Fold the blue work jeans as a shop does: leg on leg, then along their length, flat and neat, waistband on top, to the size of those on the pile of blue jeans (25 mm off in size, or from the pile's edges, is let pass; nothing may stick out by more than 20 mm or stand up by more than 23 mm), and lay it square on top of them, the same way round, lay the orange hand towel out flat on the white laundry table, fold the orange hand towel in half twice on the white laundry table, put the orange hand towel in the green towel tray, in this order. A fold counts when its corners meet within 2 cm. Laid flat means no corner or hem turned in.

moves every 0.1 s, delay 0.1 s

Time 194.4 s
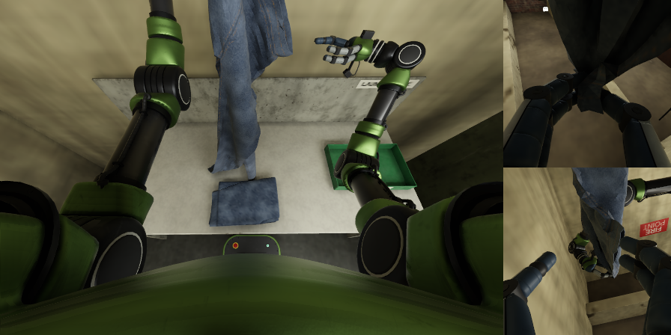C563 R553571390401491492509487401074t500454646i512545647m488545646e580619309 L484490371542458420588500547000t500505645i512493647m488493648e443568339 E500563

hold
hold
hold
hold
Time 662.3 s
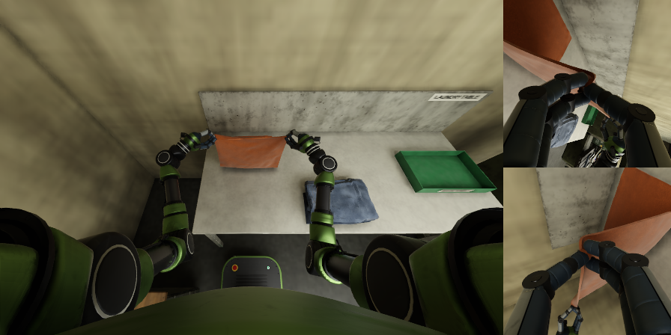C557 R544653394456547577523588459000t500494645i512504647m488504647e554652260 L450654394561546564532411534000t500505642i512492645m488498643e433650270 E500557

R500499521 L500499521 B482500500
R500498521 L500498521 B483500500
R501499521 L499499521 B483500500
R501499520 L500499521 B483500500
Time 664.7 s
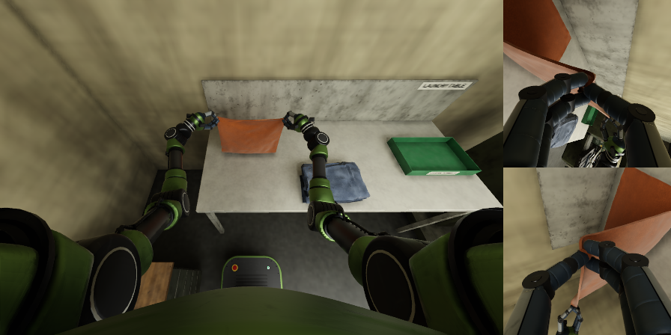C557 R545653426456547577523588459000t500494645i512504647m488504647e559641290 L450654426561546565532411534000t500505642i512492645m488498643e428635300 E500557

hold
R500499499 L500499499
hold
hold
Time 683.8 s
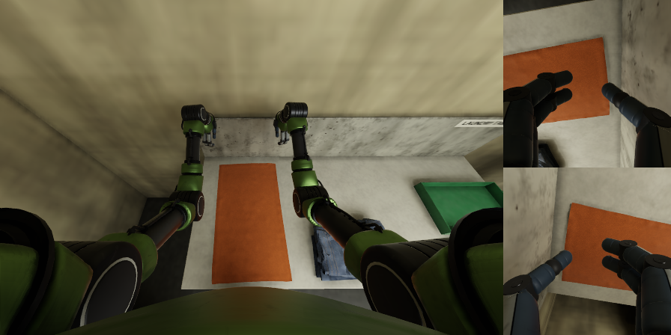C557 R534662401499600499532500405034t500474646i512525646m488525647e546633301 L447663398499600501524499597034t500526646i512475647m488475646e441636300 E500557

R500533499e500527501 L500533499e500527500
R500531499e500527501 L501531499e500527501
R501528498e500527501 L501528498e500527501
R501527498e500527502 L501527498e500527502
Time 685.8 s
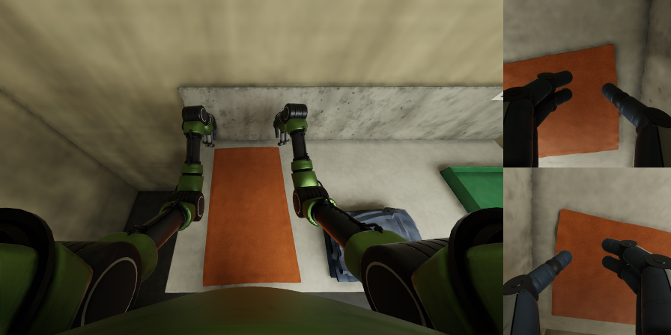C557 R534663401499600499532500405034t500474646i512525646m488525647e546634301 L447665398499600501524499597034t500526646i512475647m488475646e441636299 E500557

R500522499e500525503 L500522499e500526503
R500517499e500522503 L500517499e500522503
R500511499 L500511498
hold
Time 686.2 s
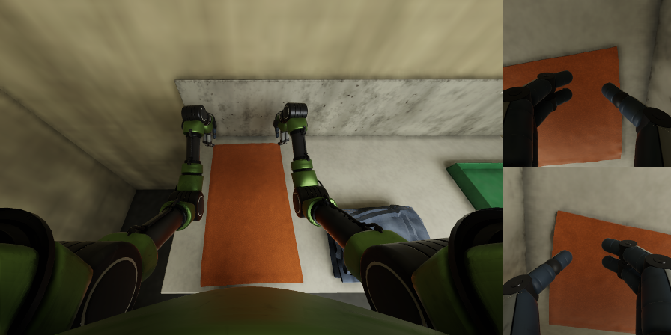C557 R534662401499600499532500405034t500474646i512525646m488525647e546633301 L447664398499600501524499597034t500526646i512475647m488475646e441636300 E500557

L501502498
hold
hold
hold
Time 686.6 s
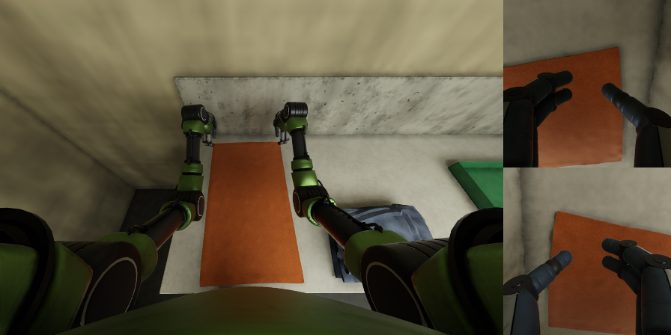C557 R534662401499600499532500405034t500474646i512525646m488525647e546633301 L447663398499600501524499597034t500526646i512475647m488475646e441636299 E500557

R500502501 L500502501
R500504502499500500500 L500504503499500500500
R500507505 L501507506
R499510507498499499500 L501510509498501501500
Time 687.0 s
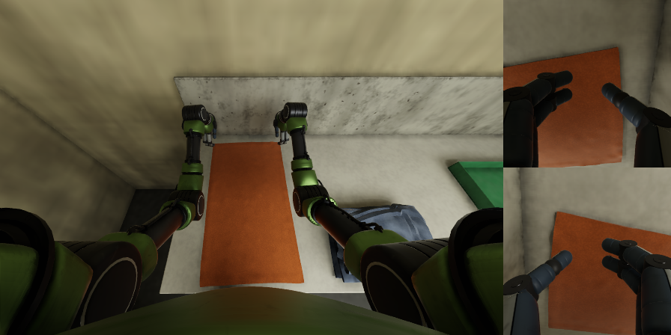C557 R534663402499600499532499405034t500474646i512525646m488525647e546633302 L447664398499600500524500597034t500526646i512475647m488475646e441636300 E500557

R499514510498499499500 L502513512498501501500
R498516513498499498500 L502516514497501501500
R498519514497499498500 L502517515497501501500
R498519515 L502518514497501501500
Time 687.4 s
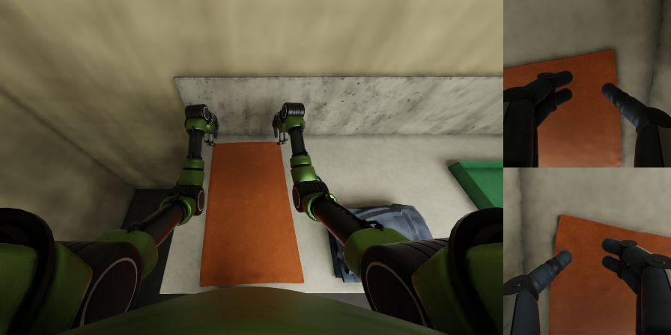C557 R534668405500600496533496406034t500474646i512525646m488525647e546631305 L447669402498600497525503597034t500526646i512475647m488475646e442633303 E500557

R498519514497498499500 L502518515497501501500
R498519514498498499500 L502520514497501501500
R498520512498499499500 L502521513
R498521511 L502522510
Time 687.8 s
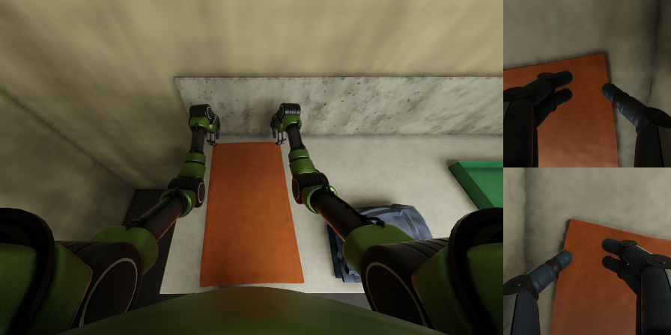C557 R533674410502600493534492406034t500474646i512525646m488525647e545625310 L448675407497600493526507596034t500526646i512475647m488475646e442628309 E500557

R499519508 L502520508
R500517505 L501517506
R500513503 L500513504
R501510502 L499510502
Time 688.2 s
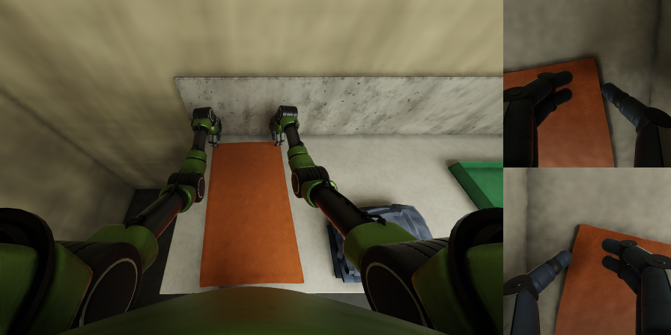C557 R533681413503600492534491406034t500474646i512525646m488525647e545621314 L448682410497600493526508596034t500526646i512475647m488475646e442625312 E500557

hold
L500502500
R500500499 L500500499
hold
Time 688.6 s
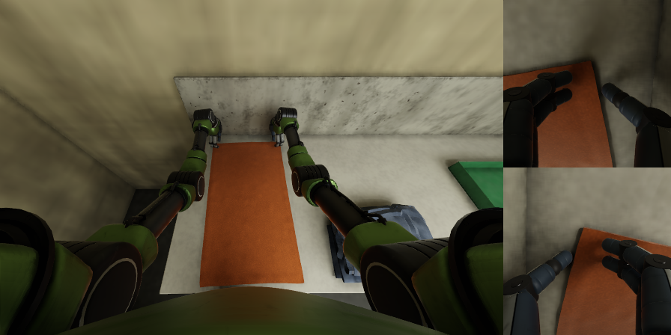C557 R533683414502600492534492406034t500474646i512525646m488525647e545620314 L448684411497600493526508596034t500526646i512475647m488475646e442624312 E500557

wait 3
R500500499 L500501498
R501501499 L500502498
R501502498
R501502498 L500502499
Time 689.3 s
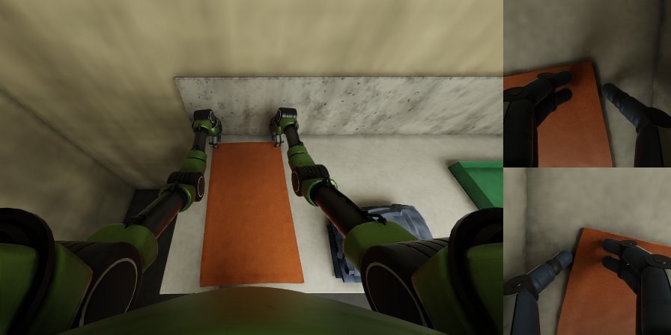C557 R533683414503600492534492406034t500474646i512525646m488525647e545620315 L448685411497600493526507596034t500526646i512475647m488475646e442625312 E500557

R500503498 L500502499
L500502499
R500502498 L500502498
R500503498 L500502498
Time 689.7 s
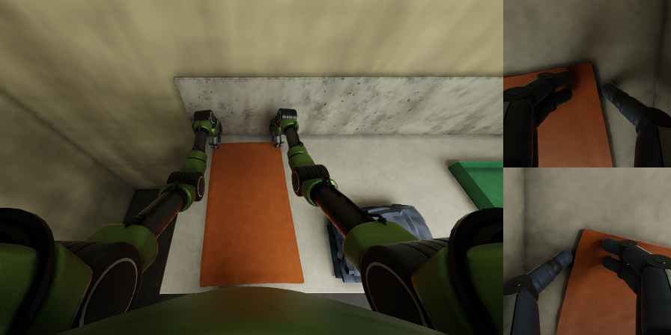C557 R533684414502600492534492406034t500474646i512525646m488525647e545620315 L448686411497600493526507596034t500526646i512475647m488475646e442624312 E500557

L500503498
Rt500502499i500499500m500498499 Lt500498500i500501500m500501500
R501502496t500507498i500496499m500495499 L500502497t500493498i500505499m500504499
R501502495t500511497i500492498m500492498 L500502495t500488497i500509498m500508498
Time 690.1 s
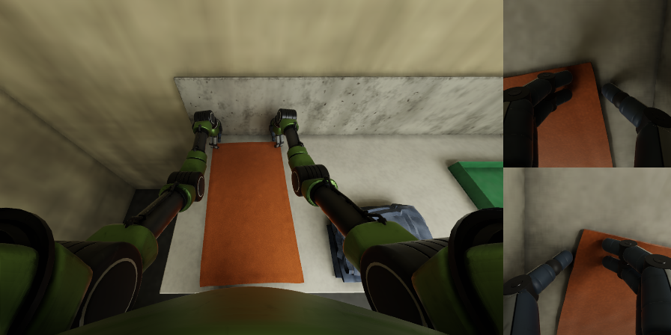C557 R533685414502600493534492406034t500474646i512525646m488525647e545620315 L448686411497600494526507596034t500526645i512475647m488475646e442625313 E500557

R502501494t500516495i500488497m500488497 L499502494t500483494i500514496m500513496
R502500494t500516494i500487496m500486496 L499500494t500486495i500512497m500512497
R502500494t500513495i500489497m500488497 L499500494t500488495i500511497m500512497
R502500494t500509497i500491498m500491498 L499500494t500492498i500508498m500509498
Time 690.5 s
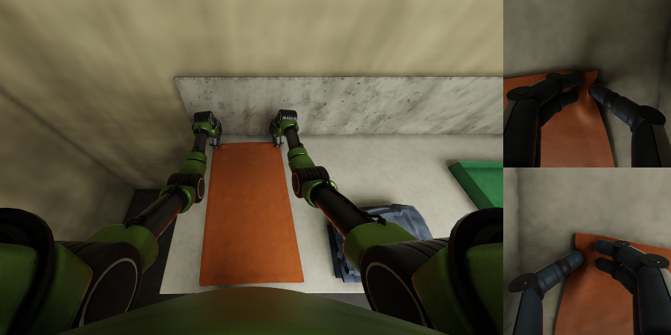C557 R533685413502600492534492406009t500489641i512515644m488514644e545622313 L448686410497600493526507596008t500511641i512486644m488485643e442626311 E500557

R502500495i500493499m500493499 L499500494t500493498i500507498m500508498
R502500495t500507498i500494499m500493498 L499500494i500506499m500506499
R502501494t500508497i500493498m500492497 L499501494t500495499i500506499m500506499
R502501494t500509497m500492497 L498501495t500495499
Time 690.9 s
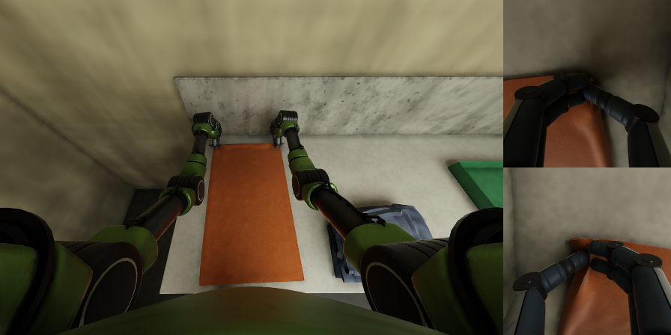C557 R534685412502600492534492406001t500492641i512510643m488510644e545623312 L448686408497600493526507596000t500504639i512493642m488492642e442627310 E500557

R502501494m500491497 L498501495t500494498i500506498m500506498
Ri500494498 L499501495t500493497i500506498m500506498
R501501497t500509496i500493498 Lm500507498
Rt500510496 Lt500492497i500506498
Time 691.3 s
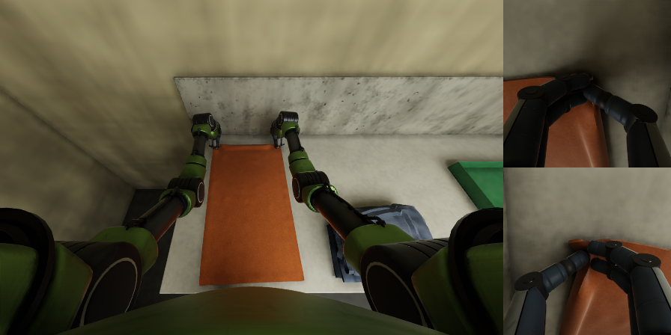C557 R534685410502600492534492406000t500493641i512509643m488510644e545625311 L447686407497600493526507596000t500504640i512494643m488494643e442628309 E500557

R501502498m500490497 L499502498i500507498
hold
Ri500493497 Lt500491496m500507497
Rt500511495i500492497 Li500508497
Rm500490496
L500502499
Lm500508497
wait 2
R500499498 L499500498t500490496
R500497497 L499497497
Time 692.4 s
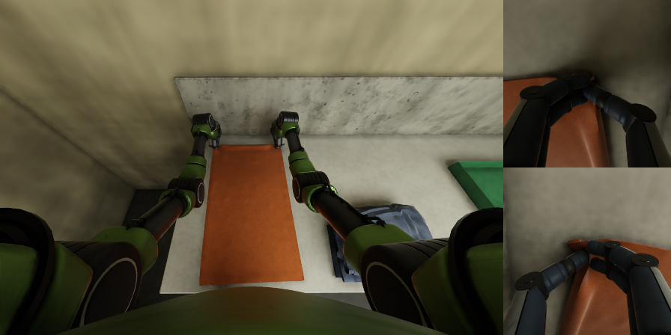C557 R534685410502600492534492406000t500492642i512508644m488510645e545625311 L447686407497600493526507596000t500504641i512495644m488495644e442628309 E500557

R501493496 L499494496
R501489495 L499490495t500490495i500509496
R502485493501500500500m500489496 L499485493t500490495m500509496
R501481492 L499482492
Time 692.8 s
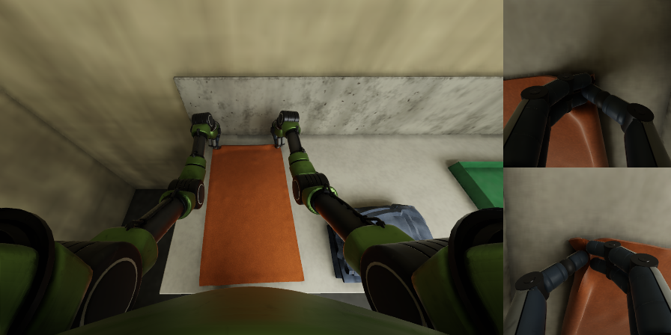C557 R535683409503600492534492406000t500493642i512508644m488510645e546626309 L447684406497600493526507596000t500502641i512496644m488496644e442629307 E500557

R501480489503500501500t500511495 L500481489502500499500
R500500499500500500500 L500499499500500500500t500506505i500498503m500497503
Lt500504505i500500503m500499503
R500508504i500493497
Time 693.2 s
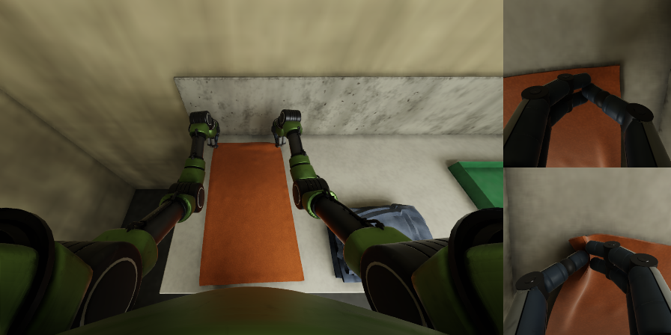C557 R535680408502600494534493406000t500493642i512507644m488509645e546629307 L447681405497600494526506596000t500504643i512495646m488495645e441631306 E500557

Rt500512494 Lt500499500i500502499m500502500
Rt500512495i500494498 Lt500489495i500509496m500509497
Lt500485492i500513494m500512494
Ri500494498m500488495 Lt500483490i500515493m500514493
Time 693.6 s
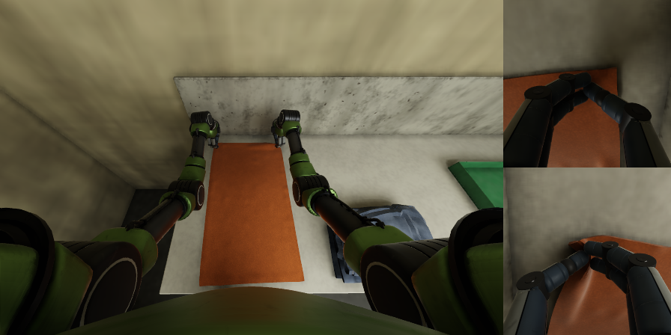C557 R535681408503600493534492406000t500493642i512505643m488510645e546627308 L447682405497600493526507596000t500503644i512496646m488496646e442630306 E500557

Rt500512494 Lt500488493i500511495m500510495
Ri500493497m500487495 Lt500488493i500511494m500511495
Lt500487493i500512494
Lm500512494
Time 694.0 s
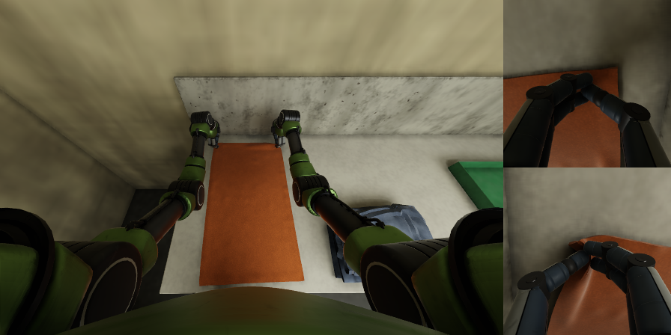C557 R535681408502600493534492406000t500494643i512505643m488510645e546627308 L447682405497600493526507596000t500502643i512498646m488497645e442630307 E500557

Lm500511494
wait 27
R499499500t500509495i500496498m500490495 L502500500t500490494i500508495m500508496
R499500501t500496500i500508501m500502499 L503500502t500506500i500494500m500493500
R498500502t500480503i500521503m500516501 L505500503t500520502i500483501m500478502
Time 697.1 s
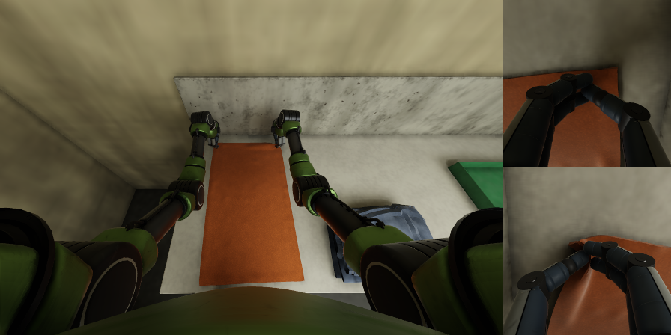C557 R535681408502600493534492406000t500494643i512505643m488510646e546627308 L447682405497600493526507596000t500502643i512498646m488497645e442630307 E500557

R498500502t500475503i500524503m500521501 L505500504t500526502i500477501m500473501
R498500502t500477502i500520502m500520501 L505500503t500525502i500478501
R498500502t500489501m500511501 L505500503i500484501
R498500502m500504500 L505501503i500491500
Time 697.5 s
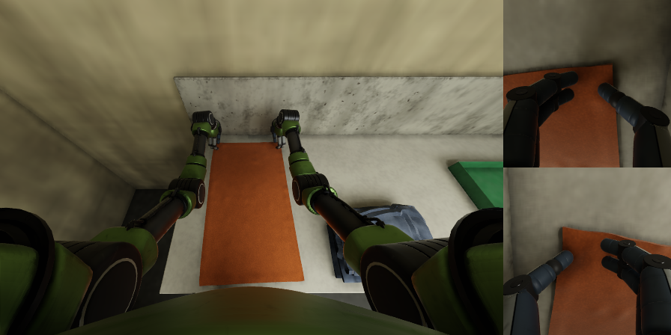C557 R534681409503600493534492406038t500472645i512526646m488527646e545626309 L448683407497600493526507596032t500525645i512478646m488474647e442629308 E500557

R498500502 L505500503m500498500
R498500502 L504500503
R498500502 L504500503
R499499502
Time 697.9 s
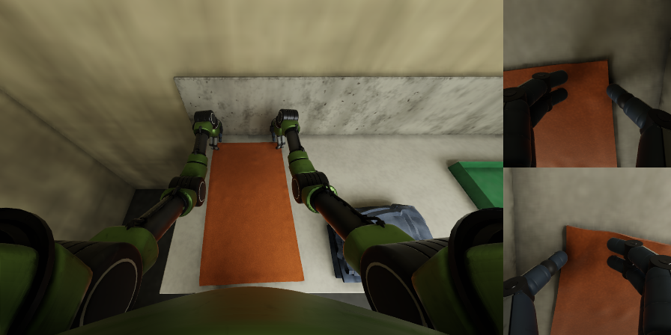C557 R533682410503600492534492406046t500468646i512531646m488531646e545625310 L450683408497600493526507596045t500532645i512470647m488470646e443627309 E500557

hold
L501499499
hold
hold
hold
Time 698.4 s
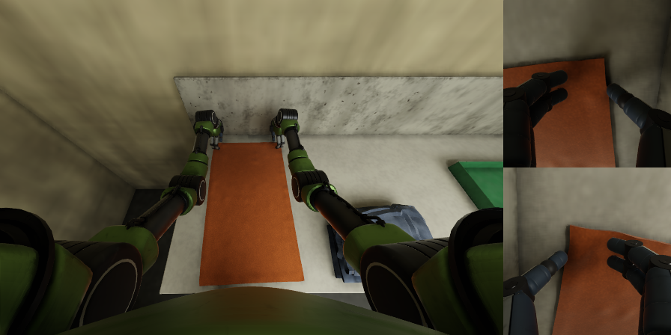C557 R533682411502600493534492406046t500468646i512531646m488531646e545624311 L451683409497600493526507596045t500532645i512469647m488470646e443627310 E500557

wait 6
R500500499 L500500499
R500501498 L500501499
R500502498 L500502499
R500503498 L500503498
R500503499 L500503498
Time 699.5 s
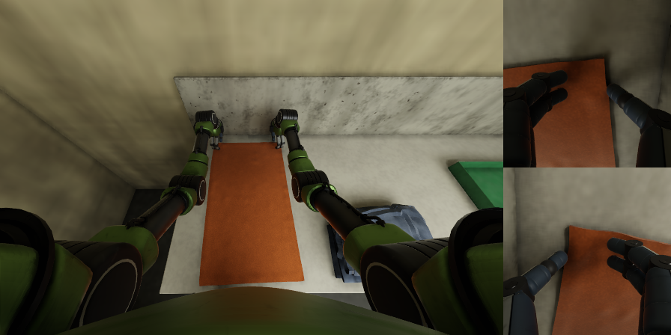C557 R533683411502600493534492406046t500468646i512531646m488531646e545624311 L451684409497600493526507596045t500532645i512469647m488470646e443627310 E500557

R500503499 L500503498
R500502499 L500503499
R500503498 L500503499
R500503498 L500503499
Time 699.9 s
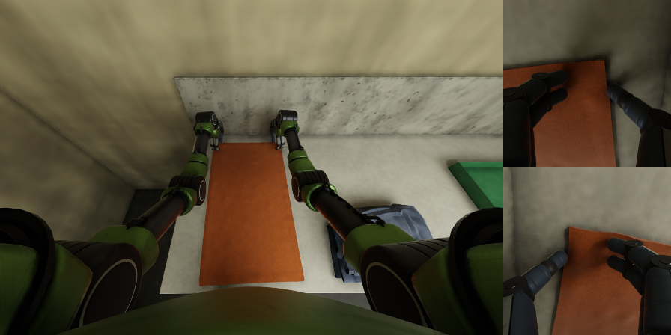C557 R533684411502600493534492406046t500468646i512531646m488531646e545624311 L451685409497600493526507596045t500532645i512469647m488470646e443627310 E500557

R500503498 L500503498
R500503499
Rt500503500i500497500m500497500 Lt500498500i500503500m500502500
R501503497t500505499 L500502497t500495499i500504499m500503499
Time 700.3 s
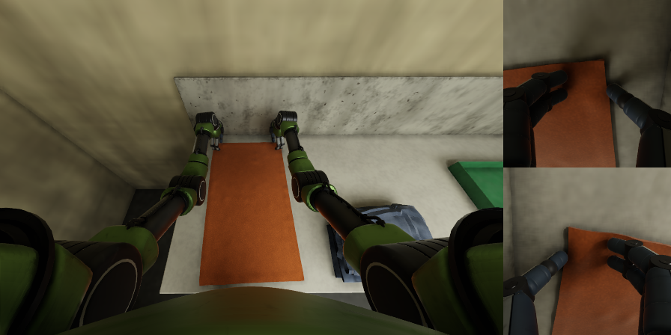C557 R533684411502600493534493406046t500468646i512531646m488531646e545624312 L451686409497600494526507596045t500532645i512469647m488470646e443627310 E500557

R502503495t500511497i500492498m500492498 L499503496t500489498i500508499m500508499
R502502494t500518495i500487497m500487497 L499502494t500483495i500513497m500513497
R502502494t500519494i500485496m500485496 L499502494t500482495i500514497m500515497
R502500495t500514495i500488497m500487497 L499501494t500486496i500513497m500513497
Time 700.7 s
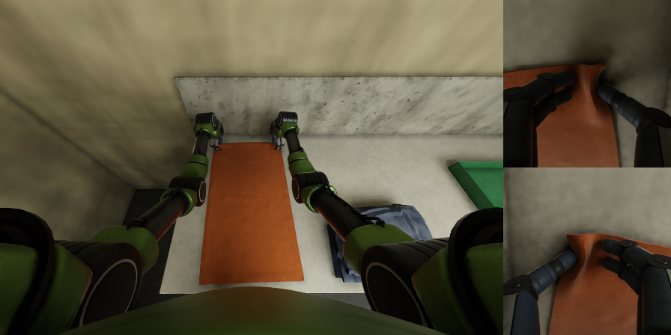C557 R533685410502600493534492406023t500482642i512522644m488522644e545625311 L450686408497600493526507596024t500519642i512478645m488478645e443628309 E500557

R502500495t500510497i500490498m500490498 L499500495t500490498i500510498m500510498
R502500494t500506499i500493499m500493499 L499500494t500493499i500508499m500508499
R502501494t500505500i500494500m500494500 L499501494t500494499i500507499m500507499
R502501494t500506499i500493499m500494499 L499501494t500494499i500507499m500507499
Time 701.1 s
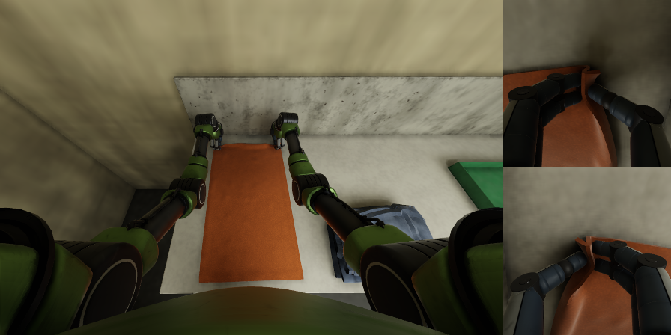C557 R534685409502600493534492406004t500492640i512512643m488512643e545626309 L450686406497600493526507596005t500509640i512488643m488488643e443629308 E500557

R502502494i500493499m500493499 L499501494t500492497i500508498m500507498
R502502494t500508497i500492498m500493498 L499502494t500491497i500508498m500508498
R502502494m500492498 L499502494t500490496i500509497
R502502494t500509497i500492498 L498502494m500508497
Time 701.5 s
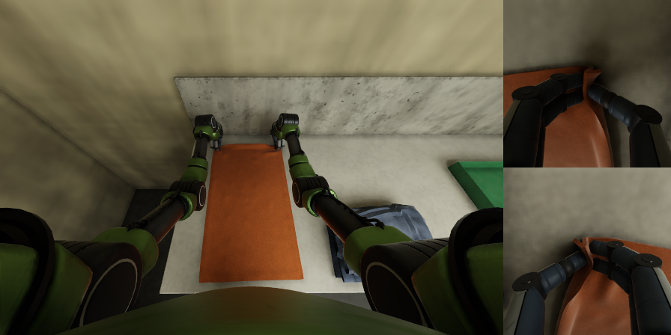C557 R534685408502600493534492406002t500492641i512510644m488511644e546628308 L450686405497600494526507596003t500509641i512489644m488490644e443630307 E500557

R502502494 L498502494i500509497m500509497
R502502494t500510496i500492497m500492497 L498502494t500489496
R502502494t500511496i500492497m500491497 L499502494
L499502495
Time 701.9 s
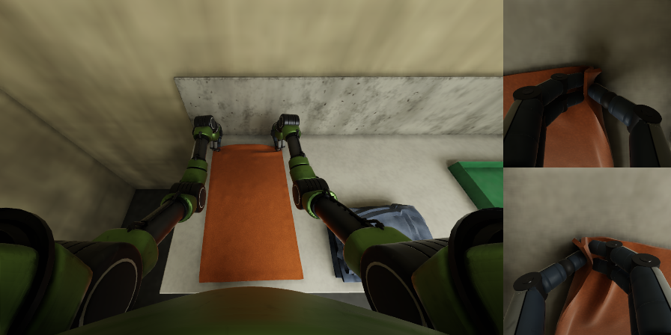C557 R535685406502600493534493406001t500492641i512510644m488510644e546629307 L449686404497600494526507596003t500509642i512490644m488490644e443631306 E500557

Li500510496m500509497
Ri500491497 Lt500489495
Rt500511495m500490496
hold
L500503498
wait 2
R501500497501500501500 L499500497501500500500
R501496496502500501500 L499496496502500499500
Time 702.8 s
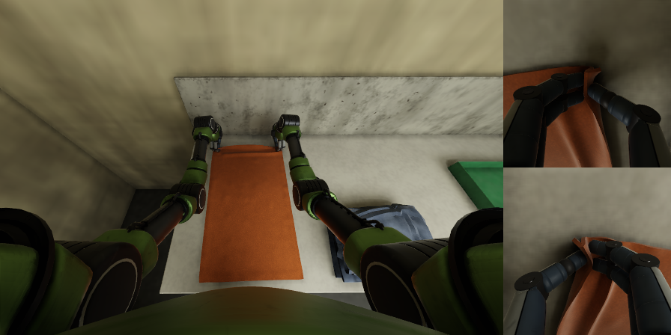C557 R535685406502600493534493406001t500492642i512510645m488510644e546630306 L449686404497600494526507596002t500509642i512490644m488490644e443632305 E500557

R501490494504501502500 L499490493504500499500
R501484492505501502500i500490496 L499483490506500498500m500509497
R500477487507501503500 L500478485508500498500t500488495i500509497
R500474481509501503500 L500475481509500497500
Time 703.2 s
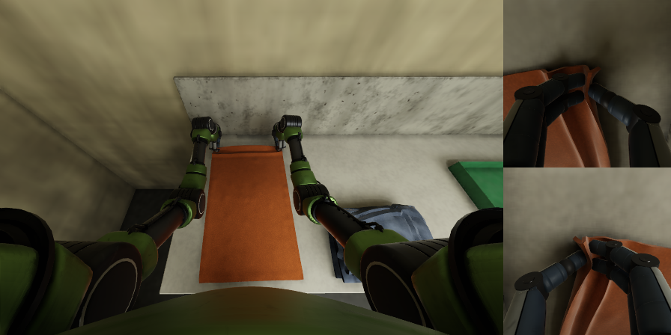C557 R535682404500600497533497406001t500492642i512510645m488510644e546632302 L449683401499600498526502597002t500509642i512491644m488490644e442634301 E500557

R501473476510501504500t500512495 L501475477510500497500
R501473474510500504500 L500475474510500497500i500510496m500510496
R502474474509500504500 L500475473510500498500t500487494
R502475474509500503500 L500475473509500498500
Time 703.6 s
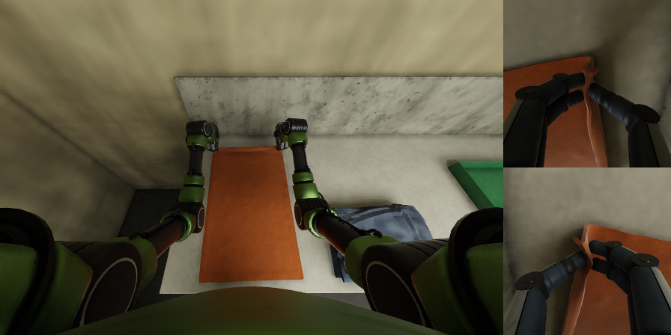C557 R535673397496600508533509406001t500492642i512510645m488510644e548640293 L449675395502600510526490596002t500509643i512491644m488490645e441641291 E500557

R502475474509500503500m500490496 L501475474509500498500
R501476473508500503500 L501476474508500498500
R501476473508500503500 L501476474508500498500
R501476473508500503500 L501475473508500498500
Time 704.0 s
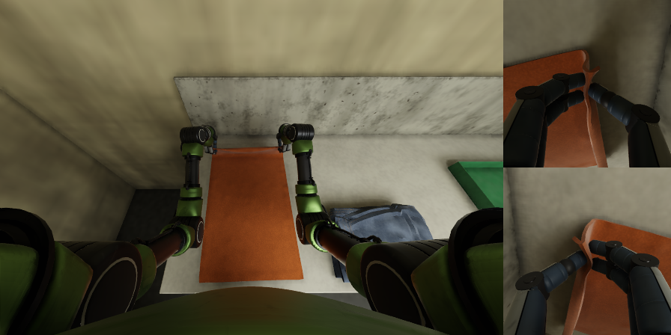C557 R535665389493598518532520407001t500492642i512510645m488510644e549645282 L449667387504598520525480595001t500509643i512491644m488491645e441646281 E500557

R502477473508500503500 L501475473508500498500
R502477474508500503500 L501475473508500497500
R502477474508500503500 L501476473508500497500
R502477474508500503500 L501476473508500498500
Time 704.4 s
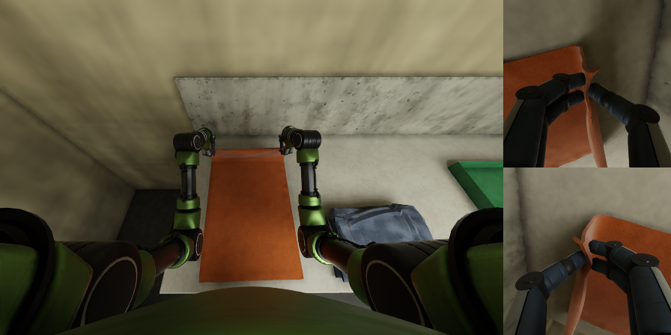C557 R536658381490596528531529410001t500492643i512510645m488510644e550649273 L450659379507596529525470592001t500509643i512491644m488491644e441650272 E500557

R501476473508500503500 L501476474508500498500m500510496
R501476473507500503500 L501475475508500498500
R502475473507500503500 L500476475508500498500
R502475474507500503500 L500476475508500498500
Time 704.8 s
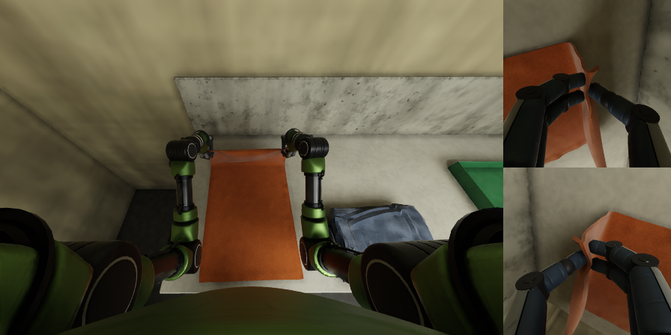C557 R536650373487592536530538413001t500492643i512510645m488509644e550651265 L450652371509592538524461589001t500509643i512491644m488491644e440652263 E500557

R503475475508500502500 L500476475508500498500
R502476475508500502500 L501476474508500498500
R502476475507500503500 L501476474508500498500
R502476475507500503500t500513494i500490496 L501476474508500498500
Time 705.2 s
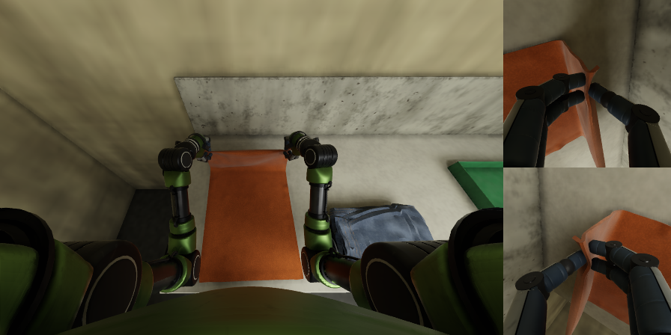C557 R537642365484588544529547416001t500492643i512510645m488509644e551653257 L450644363511588546523453585001t500509643i512491644m488491644e440653255 E500557

R502478477507500503500 L501478477507500498500
R501481480506500502500 L500481480506500498500
R501485485505500501500i500489496 L500485484
R500489489503500501500m500490497 L500489488503500499500m500510496
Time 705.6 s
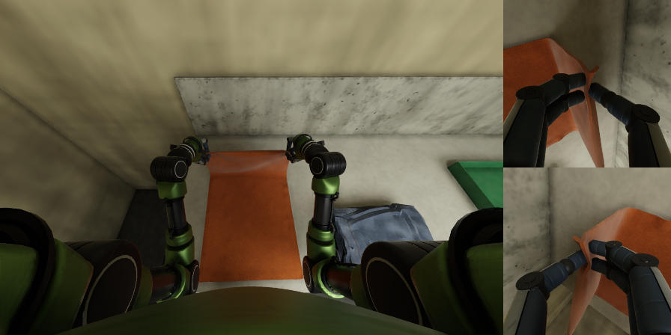C557 R537635359482584550527554420000t500492643i512510645m488509644e551653250 L450637357513584553521446581001t500509643i512492644m488491644e440653248 E500557

R501493493 L500493492
Rm500489496
Rt500514493
hold
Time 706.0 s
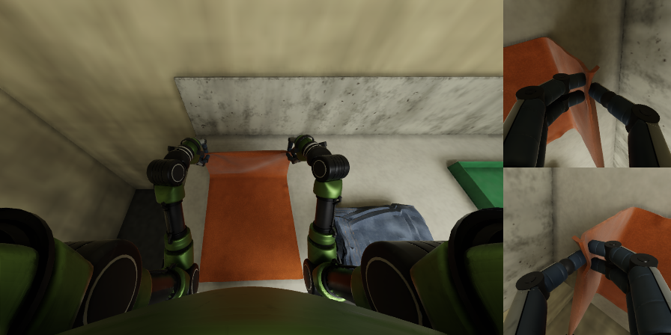C557 R537633357481583552527555421000t500492643i512509645m488509645e551653248 L450635354514583554521444580001t500509643i512492644m488491644e440654246 E500557

hold
hold
hold
hold
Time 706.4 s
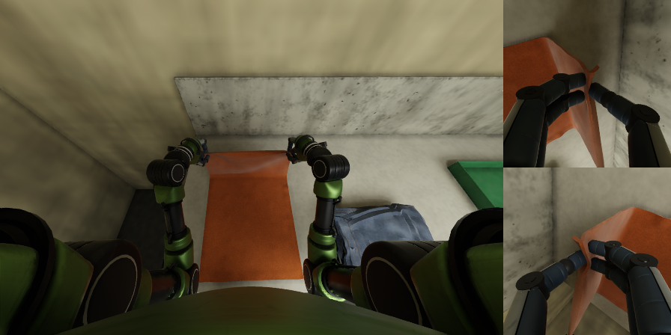C557 R537633356481583552527555421000t500492643i512509645m488509645e551653248 L450635354514583554521444580001t500509643i512492644m488491644e440654246 E500557

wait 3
R500499499
R500499500 L500499500
B499500500
R500499501 L500499502 B498500500
R500499502 L500499502 B497500500
R500499503 L500499503 B496500500
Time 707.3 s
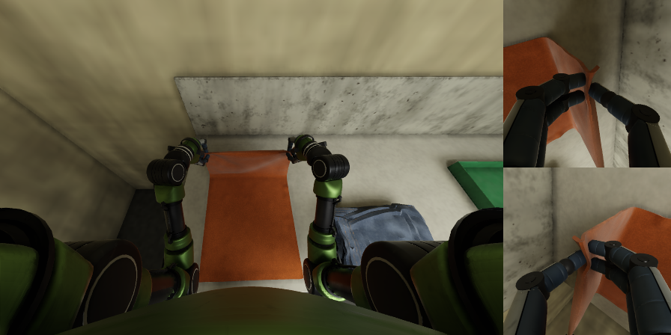C557 R537633357481583552527555421000t500492643i512509645m488509645e551653248 L450635355514583554521444580001t500509643i512492644m488491644e440653246 E500557

R500499504 L500499504 B495500500
R500499505 L500499505 B495500500
R500499506 L500499506 B495500500
R500500507 L500500507 B494500500
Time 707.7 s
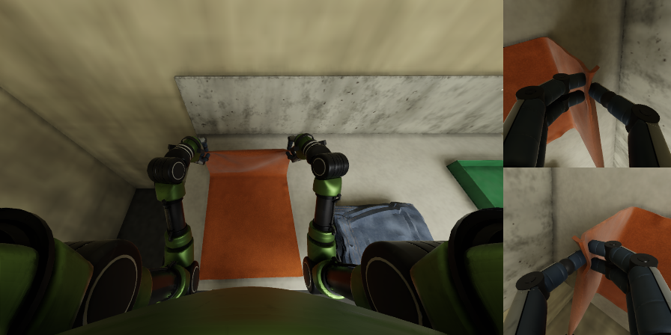C557 R537633358481583552527555421000t500492643i512509645m488509645e551653250 L450635356514583554521444580001t500509643i512492644m488491644e440653248 E500557

R500500508 L500500508 B493500500
R500499508 L500499508 B492500500
R500499508 L500499508 B492500500
R500499510 L500499509 B491500500
